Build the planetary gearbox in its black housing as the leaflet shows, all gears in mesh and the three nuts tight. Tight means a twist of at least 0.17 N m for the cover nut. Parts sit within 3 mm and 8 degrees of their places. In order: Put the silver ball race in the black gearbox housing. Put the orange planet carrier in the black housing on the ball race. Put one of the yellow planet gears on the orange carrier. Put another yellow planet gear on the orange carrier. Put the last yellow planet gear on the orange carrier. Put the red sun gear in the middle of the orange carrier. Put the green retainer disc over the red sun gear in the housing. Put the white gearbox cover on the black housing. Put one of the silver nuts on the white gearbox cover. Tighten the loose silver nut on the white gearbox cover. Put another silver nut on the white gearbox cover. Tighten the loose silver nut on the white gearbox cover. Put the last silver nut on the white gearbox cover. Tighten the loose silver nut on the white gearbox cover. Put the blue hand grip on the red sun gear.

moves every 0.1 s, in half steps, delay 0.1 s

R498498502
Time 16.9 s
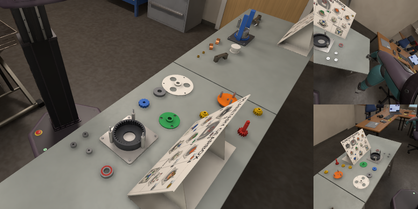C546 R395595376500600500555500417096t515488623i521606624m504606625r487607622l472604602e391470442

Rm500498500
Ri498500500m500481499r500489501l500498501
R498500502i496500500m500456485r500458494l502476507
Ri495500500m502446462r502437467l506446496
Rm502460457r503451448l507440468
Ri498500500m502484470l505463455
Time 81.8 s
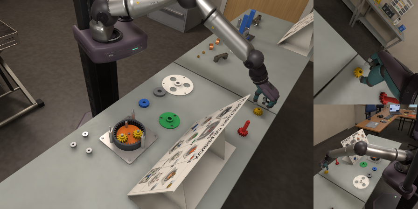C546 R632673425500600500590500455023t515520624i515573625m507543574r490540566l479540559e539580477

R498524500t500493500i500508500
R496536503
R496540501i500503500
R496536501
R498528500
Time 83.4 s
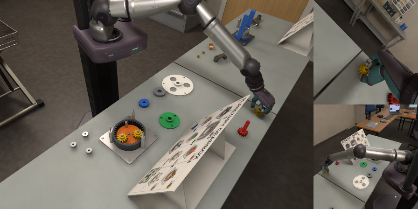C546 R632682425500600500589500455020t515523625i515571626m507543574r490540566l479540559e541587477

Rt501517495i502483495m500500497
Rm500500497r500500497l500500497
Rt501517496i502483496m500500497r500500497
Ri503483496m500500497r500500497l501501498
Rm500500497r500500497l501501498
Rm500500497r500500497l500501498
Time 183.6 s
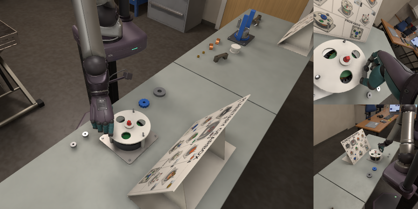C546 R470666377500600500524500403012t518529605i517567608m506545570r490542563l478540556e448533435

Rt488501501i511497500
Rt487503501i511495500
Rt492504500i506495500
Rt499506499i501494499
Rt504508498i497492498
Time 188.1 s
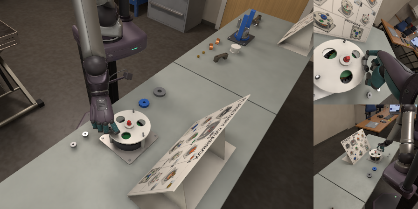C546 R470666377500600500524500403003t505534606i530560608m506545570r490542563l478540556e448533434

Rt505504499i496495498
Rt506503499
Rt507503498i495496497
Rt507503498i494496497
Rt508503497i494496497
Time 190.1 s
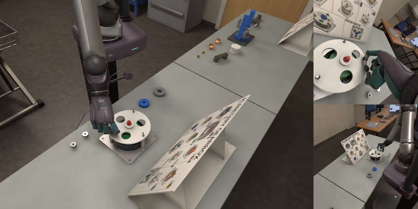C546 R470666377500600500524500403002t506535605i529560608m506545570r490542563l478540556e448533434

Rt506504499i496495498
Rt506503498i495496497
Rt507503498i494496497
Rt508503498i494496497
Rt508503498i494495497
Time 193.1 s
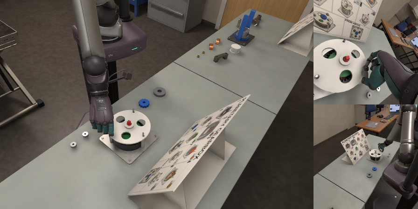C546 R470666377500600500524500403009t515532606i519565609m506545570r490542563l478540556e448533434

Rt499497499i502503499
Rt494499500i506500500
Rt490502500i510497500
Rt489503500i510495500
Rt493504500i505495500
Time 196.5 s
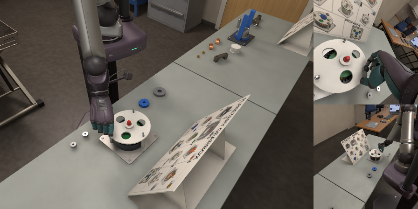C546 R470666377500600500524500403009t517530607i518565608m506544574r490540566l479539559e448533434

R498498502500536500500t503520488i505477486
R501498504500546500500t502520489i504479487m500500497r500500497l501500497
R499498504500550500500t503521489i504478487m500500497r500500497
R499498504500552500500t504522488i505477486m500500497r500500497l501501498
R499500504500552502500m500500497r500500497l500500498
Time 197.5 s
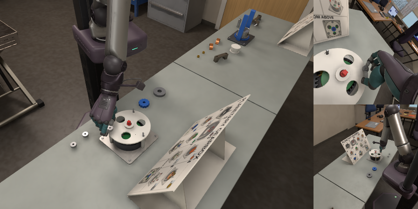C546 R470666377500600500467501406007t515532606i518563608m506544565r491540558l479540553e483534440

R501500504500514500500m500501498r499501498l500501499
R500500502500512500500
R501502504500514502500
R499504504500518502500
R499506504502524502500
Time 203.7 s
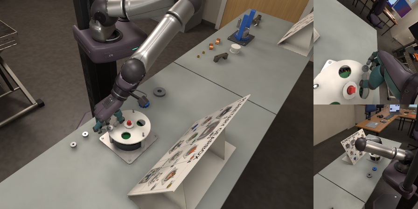C546 R471666378501600501423501437018t517524607i517570608m506544574r490540566l479539559e537581464

R498498498498456500500
R496498501498468500500
R494504503500472500500e388380439
R495504505502474500500
R495502505502474502500
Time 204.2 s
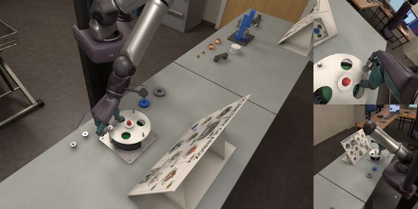C546 R470667377500600501445501417018t517524607i517570608m506544574r490540566l479539559e521555454

R498492498498472500500e304394429
R501488496496472501500e335428449
R505486493496476499500
R503490495498484498500
hold
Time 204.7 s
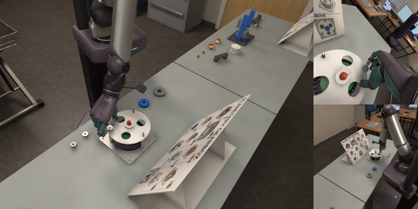C546 R470666377500600500460500408018t517524607i517570608m506544574r490540566l479539559e487535441

hold
hold
hold
Rt501505500i501495500
hold
Ri501495500
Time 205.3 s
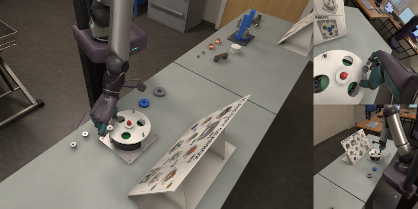C546 R470666377500600500462500407017t517525607i517569608m506544574r490540566l479539559e484534440

Ri500495500
Rt500501500i500495500
Rt500502500i500500499
Rt500502498i501496498
Rt501512494i503487493m500500497r500501498l500501498
Rt502519490i504479488r500500497l501500497
Rt502521489i504478486m500500497r500500497l501501497
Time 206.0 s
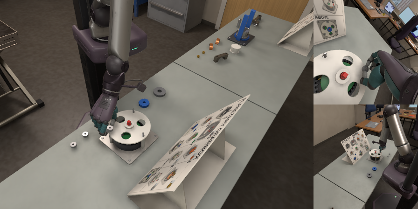C546 R470666377500600500462500407008t518530606i518563608m506544573r490540565l479539559e484534440

R500500502500502500500t502523488i504477486m500500497r500500497l501501498
R498500502500514500500i504477485m500500497r500500497l500500498
R498502502500526500500t503523487m500500497r500500497l500500498e568520521
R498500502498536500500m500500497r500500497l500500498e567522519
R500500502498542500500
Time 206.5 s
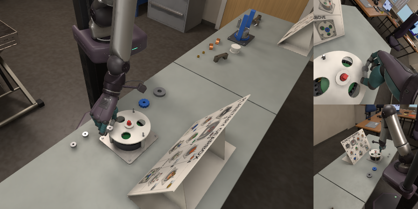C546 R470666377500600500457500410008t517531606i518563608m506544568r490540561l479540555e488535442

R500502502500544500500m500500497r500501497l500501498
R498502502502546500500
R498502502502548500500
R498502502502550500500t508523486i504477484m500501498r500501499l500501499
R500502502500546500500
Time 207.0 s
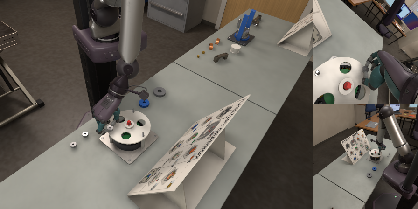C546 R470666377500600500432500427008t513531607i519562608m506544564r490541557l478541552e490537441

R500502502500536500500
R500502500500526500500r499501499
R500502500500520500500
R500502500500518500500
R498500500500498500500
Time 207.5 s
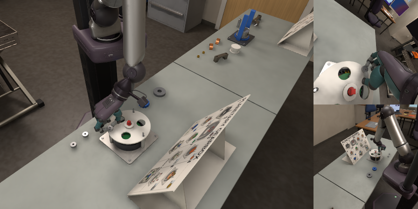C546 R470666377500600500416500446008t513531607i519562608m506545563r490542556l478542551e489537439

hold
hold
Rt509523486r500501500
hold
Rt507518491i503482489
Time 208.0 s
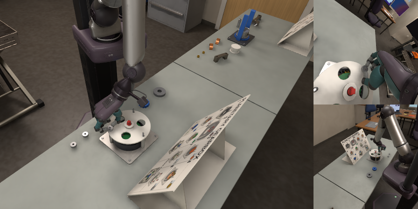C546 R470666378500600500417500444008t514531607i519562608m506545563r490543556l478542551e488537439

Rt503507497i501493497r500499500
Rt500499500i500501500
Rt500496501i500503500
Rt499494501i499505500
Rt501491501i499509500m500499505r500499502l501498502
Rt502495499i498506499m500498507r500499506l500499503
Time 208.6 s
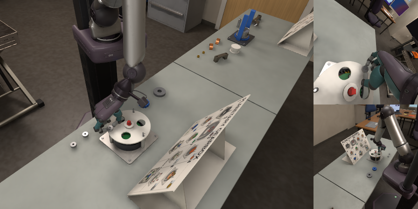C546 R470666377500600500417500445015t513526608i518566608m506545563r490542556l478542551e488537439

Rt503499498i499503499m500498507r500499506l500498506
Rt502501499m500500506r500499503
Rm500501504r500500502l500500503
Rm500501503r500500502l501500502
Rt501500500
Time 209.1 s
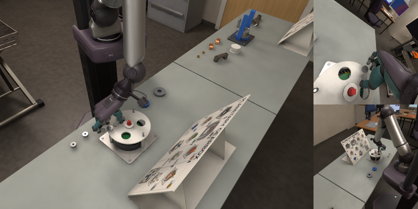C546 R470666377500600500417500445019t516523606i517571607m506543573r490540563l478540558e488537439

Rr500500502
Rr500500502l500500501
hold
R498488502
R498468502
R486456504500494500500
R467456509500482500500
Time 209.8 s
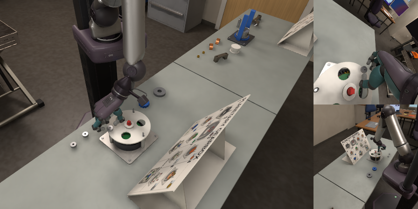C546 R470663377500600500417500445019t517523606i517571607m506544574r490540566l478539559e487536440

R449470511500470500500
R437486513500462500500
R439500513500460500500e502492516
R449508513500462500500e518502510
R459508512500466500500e519506503
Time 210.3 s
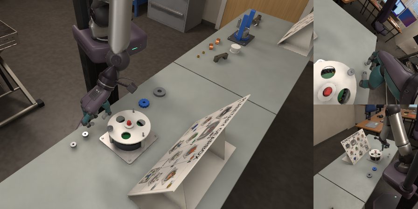C546 R460659379500600500431499428019t517523606i517571607m506544574r490540566l478539559e482531445

R464510513500470500500e501504494
R464514515502472500500e463496481
R464518515502470500500e427490472
R465518511500468500500e400490468
R465524509500462498500e381496463
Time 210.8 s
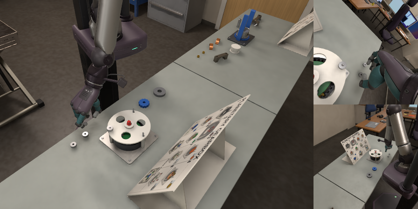C546 R452662382499600501449500414019t517523606i517571607m506544574r490540566l478539559e479531443

R463532507500456498500
R463544507500452498500
R469552507498452498500
R477556505498458498500
R484554504498466498500
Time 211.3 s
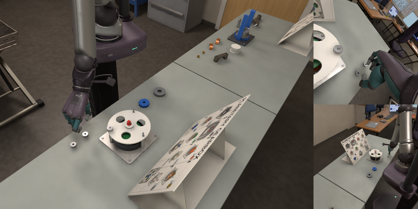C546 R445670383499600501477501403019t517523606i517571607m506544574r490540566l478539559e454533434

R492538503
hold
hold
hold
hold
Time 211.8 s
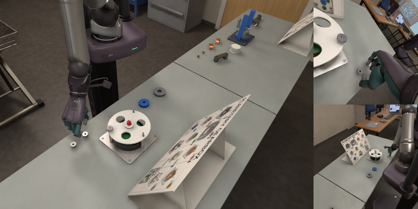C546 R444676384500600500488500401019t517523606i517571607m506544574r490540566l478539559e442538428

hold
hold
R501500504
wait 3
R503512504
R505526503
R504538501
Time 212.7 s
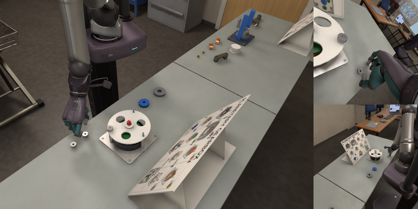C546 R444677384500600500488500401019t517523606i517571607m506544574r490540566l478539559e442539427

R502540500
R500536502
R500528502
R500520502
R500514502
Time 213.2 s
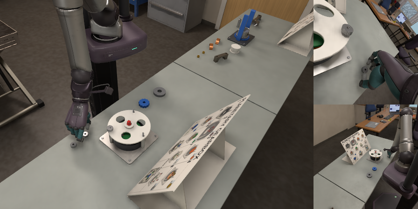C546 R444684384500600500488500401019t517523606i517571607m506544574r490540566l478539559e442545421

hold
hold
R500500500
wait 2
Rt500505500i500495500
R500498502
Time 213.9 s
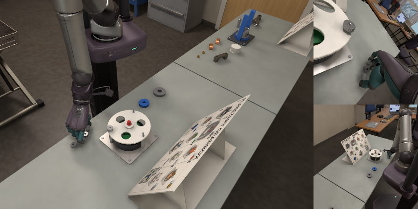C546 R445686384500600500488500401019t517523606i517571607m506544574r490540566l478539559e442547419

Ri500495500
Ri500495500
Rt500501500i500495500
Rt501502500i501495500
Rt500499500i500499500
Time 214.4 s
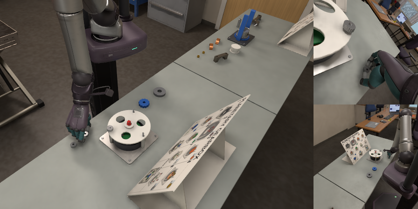C546 R445686384500600500488500401011t517528607i518564608m506544574r490540566l478539559e442547419

Rt500501499i500498499m500500499r500500499
Rt500504498i501496498m500500497r500500497l501500497
Rt500506497i501494497
R500484502500498500500m500500497r500500497
R503462504500496500500t500506498i501492497m500500497r500500497l501500498
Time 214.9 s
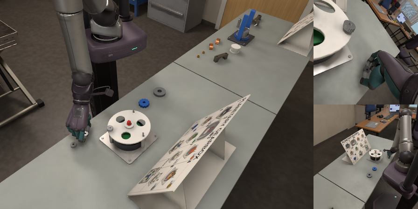C546 R445686384500600500488500401009t517529606i518563608m506544572r490540563l479539557e442547419

R511434506500490500500m500500497l501500498
R528412512500482500500m500500497r500500497l500500498
R549404519500470500500t500504498i501494497m500500497l500500498
R573406528500460500500t500502499i501496498m500500497r500501497l500501498
R588418534500454500500i501495498m500501498r500501499
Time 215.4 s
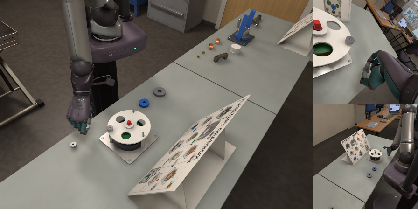C546 R449673385500600500498500400009t517530607i518563608m506544567r490540559l479539554e443536431

R596428537500450498500t500503498i501495497r500501499l500501499
R603440540500450498500t500504498i501494497m500501499r499501499l500501499
R609450541500450500500i501493497m500500499
R613460540500452500500t500505497i501492496m500500498r500501499l500501499
R613470538500456500500t500506497r500501499
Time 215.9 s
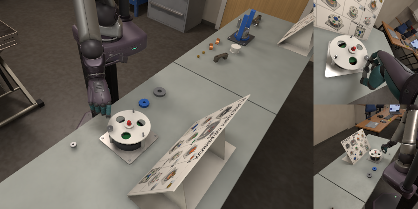C546 R469659392500600499531500405009t517530607i518563608m506545564r490542557l478541552e446525448

R602482536502464498500
R587498532502472498500r500501499l500500499
R564516525500482498500
R537530515500490498500
R515532508
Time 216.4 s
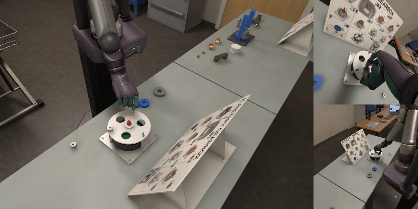C546 R489656399500600500554500416009t518530607i518563608m506545563r490543556l478542551e451524450

R504520501500498500500
hold
hold
R498500502
hold
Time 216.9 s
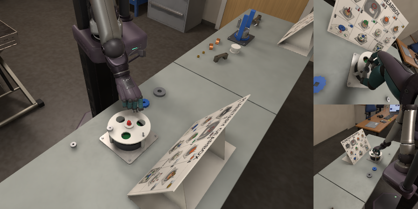C546 R491660400500600500555500417009t518530607i518563608m506545563r490543556l478542551e453526445

hold
R497500505
R497502507
R497506505
R497506505
R498508502
R498508502
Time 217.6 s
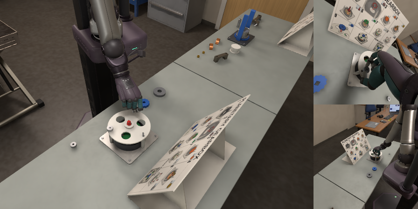C546 R491661400500600500555500417009t518530607i518563608m506545563r490543556l478542551e453527444

R500510502
R500512502
R501514504
R498514502
R498512502
